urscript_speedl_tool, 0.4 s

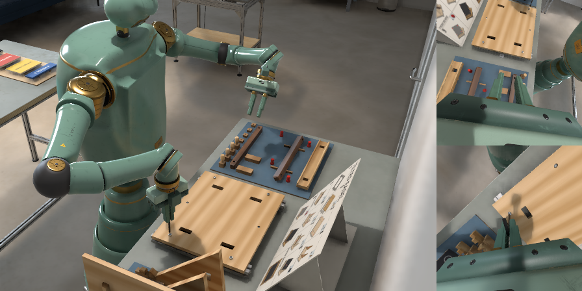R -122 923 977, -1 100 2, 77 -1 64, 4. L 148 817 1404, -27 77 -58, -91 0 42, 24. Base. Camera 1037, 1 56 83, 100 -2 0

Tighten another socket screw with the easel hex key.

speedl(in_tool([-0.001, 0.001, 0.011, 0.00, 0.00, 0.00]), a=5) # right
rq_move(255) # right
speedl(in_tool([0.000, 0.000, 0.000, 0.00, 0.00, 0.00]), a=5) # left
rq_move(200) # left
set_base([0.000, 0.000, 0.000])
